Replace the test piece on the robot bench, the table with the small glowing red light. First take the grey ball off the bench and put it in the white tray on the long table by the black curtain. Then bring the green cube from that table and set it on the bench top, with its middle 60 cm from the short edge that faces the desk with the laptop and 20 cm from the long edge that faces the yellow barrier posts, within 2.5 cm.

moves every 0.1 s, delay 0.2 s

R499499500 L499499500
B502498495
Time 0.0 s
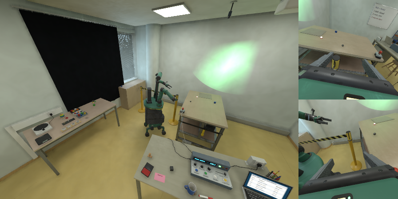C528 R634753723529548582594503465110e566693722 L647744869577539449445499416110e552692843

B508494484
B516488469
B524483455
B529478443
B532474435
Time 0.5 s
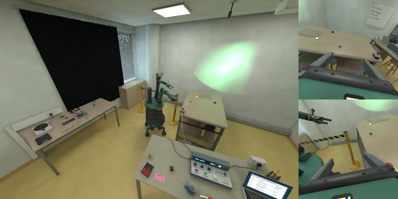C528 R634752715535549580591502459110e566693718 L657744860573538444440499420110e559692840

B534473431
L497497498 B535474431
R498498500 B533475435
B528478443
B522483455
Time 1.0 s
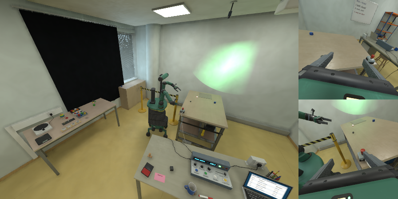C528 R634753677554548569578503437110e568693700 L692744812557539428422499438110e590692820

B516489469
B508495484
hold
hold
hold
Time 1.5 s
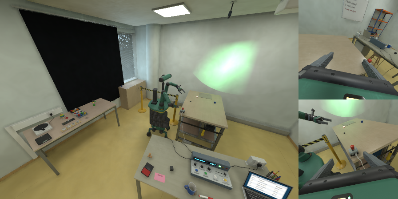C528 R629753659562548562569503428110e567693689 L704744785548539421415499448110e607692804

hold
hold
hold
hold
hold
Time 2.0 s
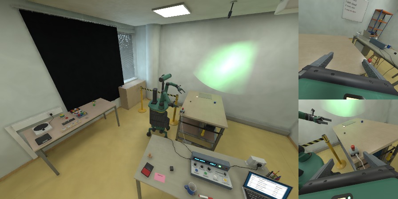C528 R629753660562548562570503428110e567693689 L704744787548539421415499448110e607692804

hold
hold
L508508505501497502469
L518517510503493503500
L528526514504490505500
L533532516505488506500
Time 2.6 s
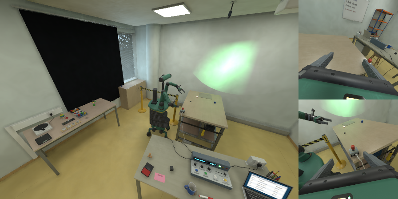C528 R629753660562548562570503428110e567693689 L705745787549540422416498446103e608693804

L536535518506486507500
L536535518506486507500
L536535519506485506500
L536535519507485506500
L536535520507485506500
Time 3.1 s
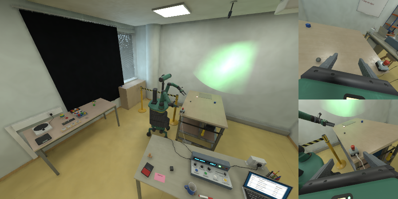C528 R629753660562548562570503428110e567693689 L722762795558552437429495430079e618695808

L536535519506486507500
L535535519506486507500
L535535519507485506500
L535534519507485506500
L532531518506486506500
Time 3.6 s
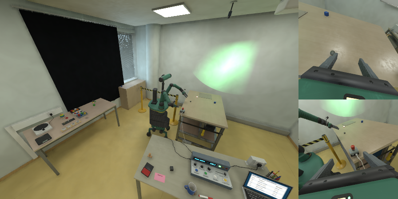C528 R629753661562548562570503428110e567693689 L742781804563566458448495415079e633702809

L527525515505489504500
L521519511504491503500
L511510507
hold
hold
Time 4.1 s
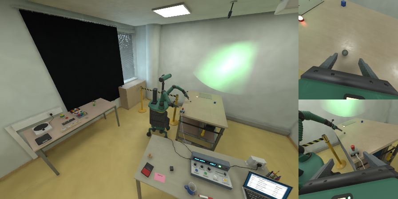C528 R629753661562549562570503428110e567693689 L757797812562575477467499406079e648712806

hold
hold
hold
hold
L499497500
hold
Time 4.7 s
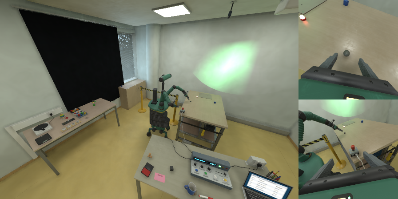C528 R629753661562548562570503428110e567693689 L758798813563575479469500405079e648712806

hold
hold
L507509500500499500494
L515521499
L521529497
L523529497
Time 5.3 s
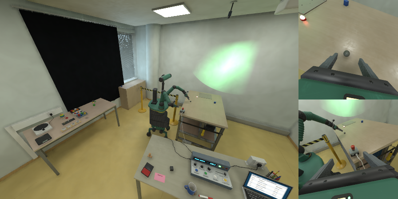C528 R629753661562548562570503428110e567693689 L759799813563575479469500405077e649713806

L520526496
L516521496
L512515497
L509511498
L505505499
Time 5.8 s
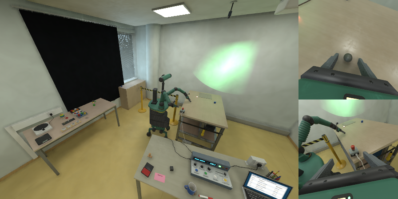C528 R629753661562549562570503428110e567693689 L770814811562575479469499405073e660726806

hold
hold
L499498501500499500460
L499498500500499500460
L499499500501500500460
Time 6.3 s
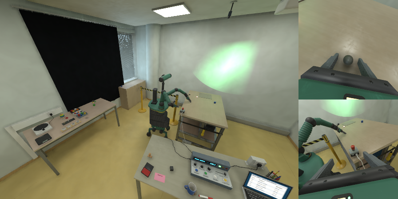C528 R629753661562549562570503428110e567693689 L773817810563575480469500405073e663730806

L499498500500500499460
L499498500500500499460
L499498500500500500500
hold
hold
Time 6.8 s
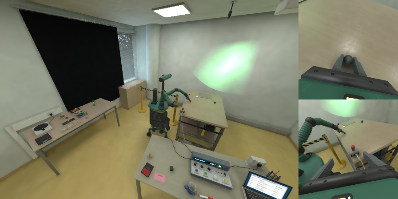C528 R629753661562548562570503428110e567693689 L773817810563575480470500405034e662730806

hold
L496486501500499500500
L494472503500498500500
L489459506500497499500
L485454508500496499500
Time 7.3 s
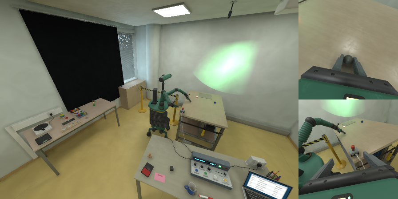C528 R629753661562549562570503428110e567693689 L773816810563575481471500404034e662729806

L480454514500495500500
L476457518500495500500
L472461523500495500500
L469464527500495500500
L467469529500495501500
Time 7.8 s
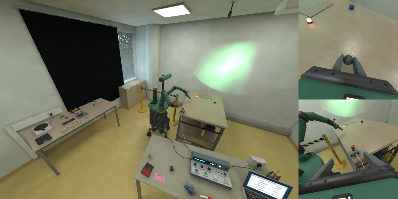C528 R629753661562548562570503428110e567693689 L764794816566574485478500402034e651714803

L465472531499495501500
L465474533499495500500
L464476533500496500500
L464476533500496500500
L464476533500495500500
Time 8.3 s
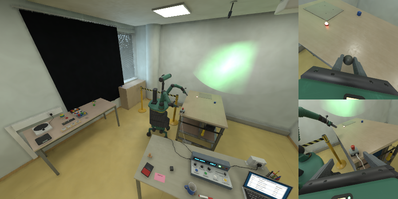C528 R629753661562548562570503428110e567693689 L748778831567573491487500401034e635703805

L466477532500495500500
L467478531500496500500
L472481526500496501500
L479485520500497501500
L488492511
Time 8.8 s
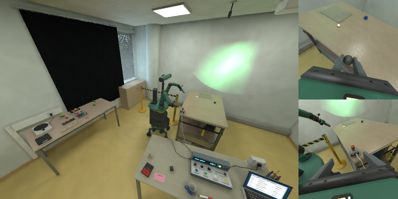C528 R629753661562548562570503428110e567693689 L730767848569573497495500400034e622696806

L495496504
hold
hold
hold
B498499502
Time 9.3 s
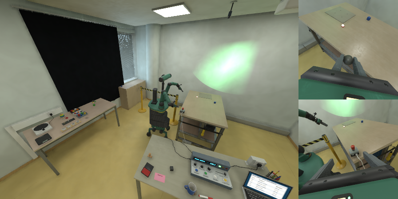C528 R629753661562549562570503428110e567693689 L725763853568573499498500400034e619695807

B490497509
B479494519
B469492528
B460489537
L496496500500500499500 B452486544
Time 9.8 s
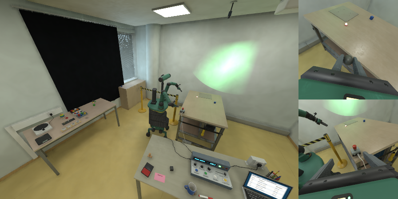C528 R628753664559549564573503431110e564693689 L715764860567574501502500400034e612695808

B446483550
B441482555
L498497497 B438481558
B437481558
B439481557
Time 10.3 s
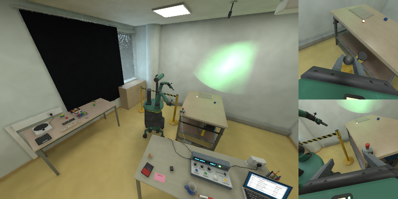C528 R613753677546549574584503446110e548693690 L662763886567573514520500402034e574695816

B442482554
B447484550
B453486543
B461489535
B471492527
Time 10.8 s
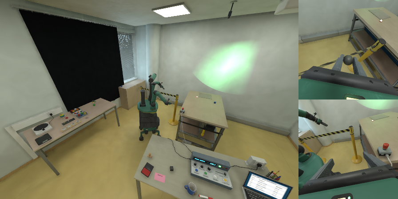C528 R594753687530548582593503464110e528693687 L600763902563573527540500408034e527695815

B482495518
B491498508
B493500506
B487502513
B476504522
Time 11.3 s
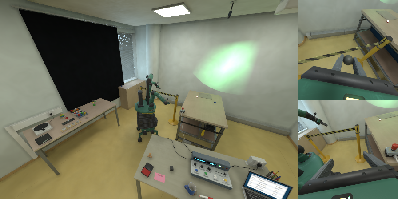C528 R588753689524548584596503471110e520693684 L577763904560573532547500412034e508695812

B465505532
B455505541
B447505547
B441506553
B438506557
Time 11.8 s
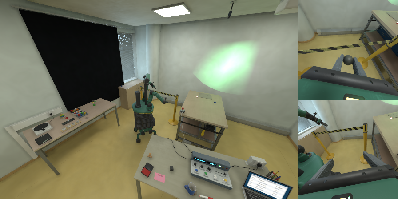C528 R575753701514549586598503483110e510693687 L540763913556573539557500418034e485695813

B436506559
B435506559
B437506557
B442506553
B448505548
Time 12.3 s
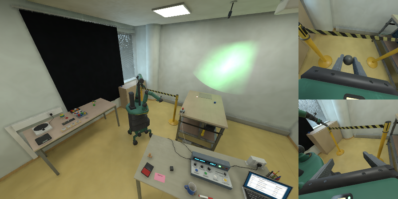C528 R544753718493549587600503507110e483693689 L459763915545573551575500434034e426695804

B455505541
B464504533
B474503524
B485502514
B493502506
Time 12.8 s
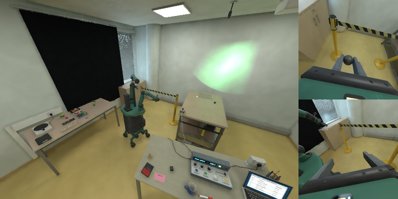C528 R525753723481549585598502520110e470693687 L414763907538573557583500444034e399695794

B493504508
B485509517
B474515526
B465520535
B457524544
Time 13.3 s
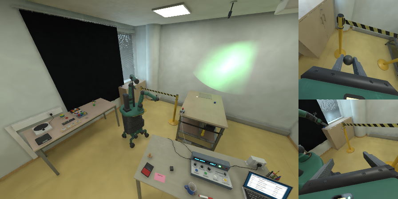C528 R520754727476548584597504526110e464693687 L399763905534574559586501449034e388695790

B451526551
B446528556
B443529558
B442530559
B443530559
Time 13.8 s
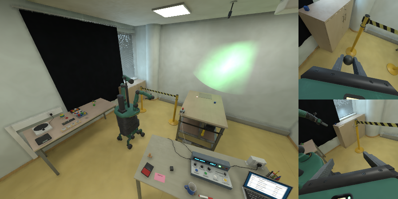C528 R486753741461549578590503543110e442693691 L334763893523573564594500466034e349695779

B446529556
B450526551
B456523545
B464519538
B473515529
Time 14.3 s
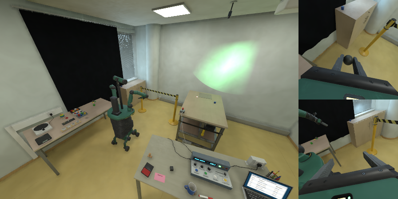C528 R447753748446549568579503561110e415693689 L266764864510573567599499486034e305695756

B482510519
B491505509
L503499501 B496505506
B493511512
B486520521
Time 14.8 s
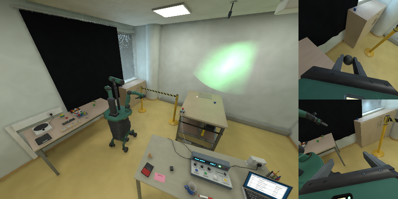C528 R433753748440549564574502567110e403693687 L243763849504573568600500494034e287695742

B479529531
B473536540
B467541547
B463546552
B461549556
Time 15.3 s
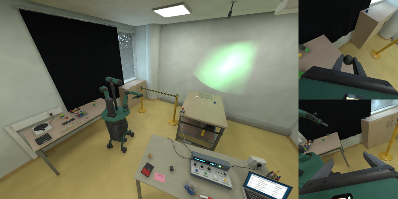C528 R409753753433548557566503575110e387693689 L209763833496573568600500506034e267696733

B459550559
B459550559
B460549556
B463545553
B467541548
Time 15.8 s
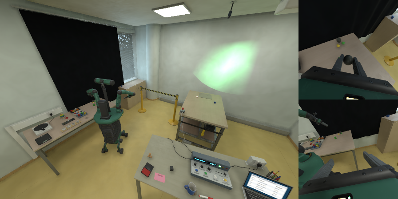C528 R359753755423549541548503588110e354693688 L147763789481573566596500527034e227695705

B473535540
B478528532
B485520523
B492511513
hold
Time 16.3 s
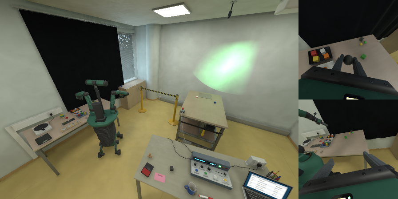C528 R324753749417549528534502594110e329693682 L110764750472573562591499542034e201695677

hold
hold
hold
hold
hold
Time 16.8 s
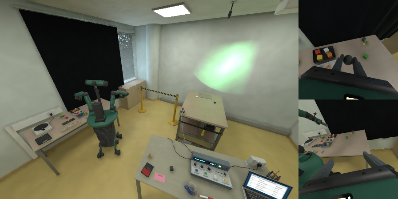C528 R324753749417548527533503595110e326693681 L109763747470573561590500543034e198695673

hold
hold
hold
hold
L499507489500501500500
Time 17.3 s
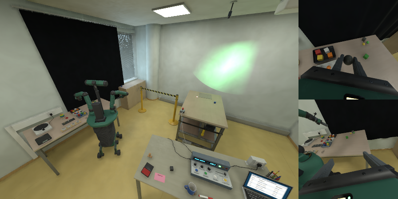C528 R323753749417549527533503595110e325693681 L108763747470573561590500543034e197695673

L497516478500502500500
L495524467500503499500
L494528461499503499500
L493531458498503499500
L493532458498504500500
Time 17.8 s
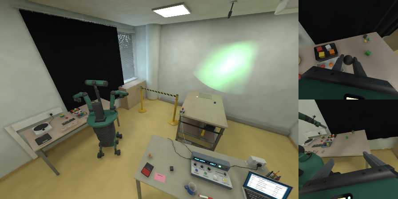C528 R323753749417548527532503595110e326693681 L106771737473574562591500540034e196696672

L493532458499504500500
L493532458499503499500
L494532457499503499500
L494532458499504499500
L494531459499504500500
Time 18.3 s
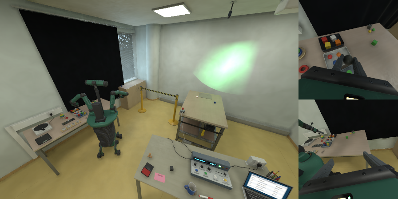C528 R323753749417548527532503595110e326693681 L102788716477575562594500535034e187698671

L494529461498503500500
L495525467499502500500
L496518475499502500500
L499509485
L500502494
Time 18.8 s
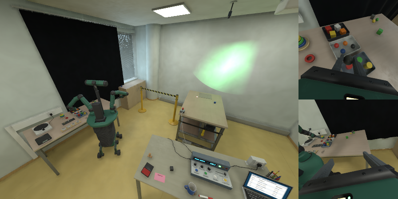C528 R323753749417548527532503595110e326693681 L099804696481576562596500529034e174705669

hold
hold
hold
L498503512499501500500
L494508526498503499500
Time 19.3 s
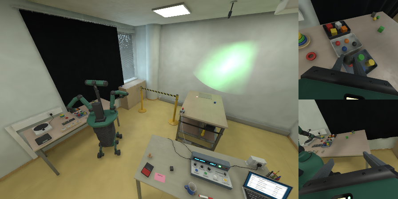C528 R323753749417549527533503595110e326693681 L098806694482577561596500528034e171706668

L490513538497504499500
L488516544497504500500
L487516548497503500500
L486516549497503500500
L486516549497504500500
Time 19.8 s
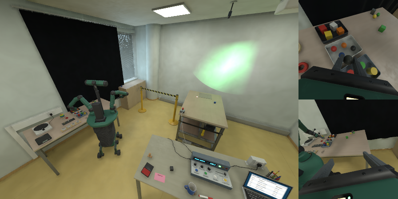C528 R323753749417549527533503595110e326693681 L094812711487580559597499522034e167711675

L487517548497504500500
L489520543497503500500
L491522536498503501500
L494523526
L496522518500500501500
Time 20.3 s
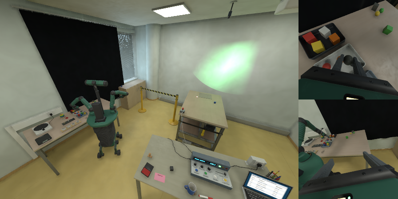C528 R323753749417549527533503595110e326693681 L087823735492584554599499515034e160725688

L498519510
L499515506
L499512504
L500511503
L501507501
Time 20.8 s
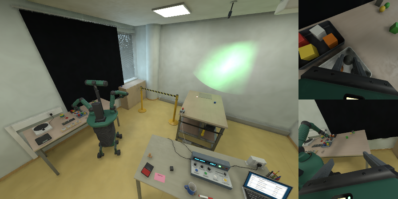C528 R323753749417549527533503595110e325693680 L085835744492584554599500514034e155736693

L501503500500500500515
L501499499500500500506
hold
hold
hold
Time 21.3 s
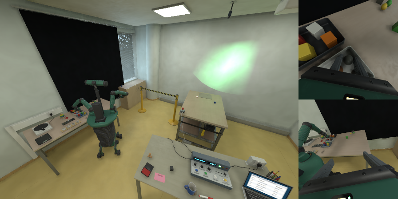C528 R323753749417549527533503595110e325693681 L085838744492584554599500514040e155737694

hold
L501492497
L501485495
L501477493
L503472493
L507465495
L512462501
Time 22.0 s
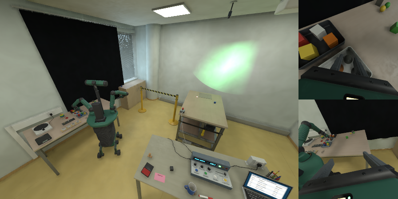C528 R322753749417549527533503595110e325693680 L085831742492584554599500515040e157732692

L521468516502503500500
L530479531503506500539
L534490539503507500500e517492513
L535496542503506500500
L535498543503506500500
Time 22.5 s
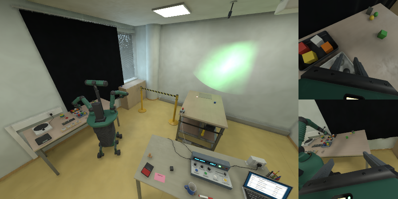C528 R323753749417549527533503595110e326693681 L094817748494582556599500511043e164723693

L535498542504506500500
L534497542504507500500
L534497542504507500500
L534498543503506500500
L535498543504506500500
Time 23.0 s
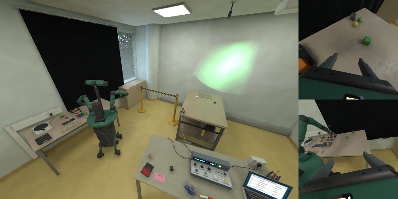C528 R323753749417549527533503595110e325693680 L111817770501579561600500499079e171722699

L533498541504506500500
L532497538503506500500
L527497532503505500500
L521498525503504500500
L511498513
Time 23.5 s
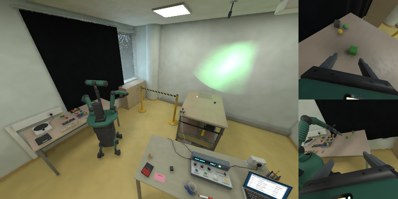C528 R323753749417549527533503595110e325693680 L129817792508575565599500488079e176724706

hold
L501498499
L500498499
hold
L500505502500500500494
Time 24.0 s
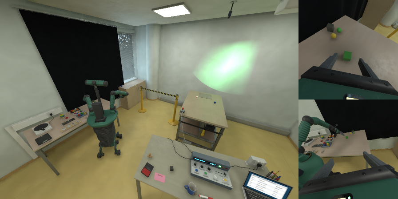C528 R323753749417548527533503595110e325693680 L135817799510574567599500485079e177725709

L501517507500498500500
L502529513500497500500
L502534516500497500500
L502532517
L502526515
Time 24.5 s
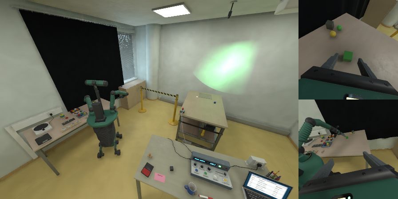C528 R323753749417548527533503595110e325693680 L135827804509574567599500487073e175733713

L502519512
L502514511
L501509508
hold
hold
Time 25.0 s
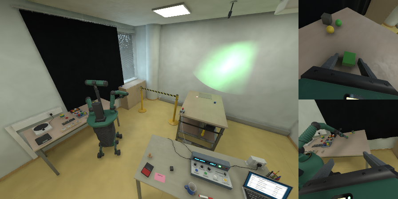C528 R323753749417549527533503595110e325693680 L136838811508574567599500488073e174742717

hold
L501498499500500500460
L501498499500500500460
L501499499500500500460
L500498499500500500460
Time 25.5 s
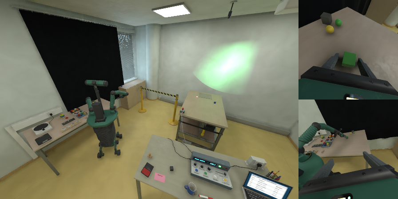C528 R323753749417548527533503595110e325693680 L136838811508574567599500488063e174744718

L500498499500500500460
L500498499500500500490
L501499499500500500490
L501498499500500500490
hold
L500498499
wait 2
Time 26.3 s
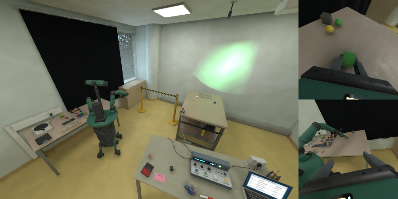C528 R323753749417548527533503595110e325693680 L136838811508574567599500488039e174744718

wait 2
L500485497500499500500
L500469494501498500500
L502455490501498500500e514467492
L504448486500498500500
L507445485500498500500
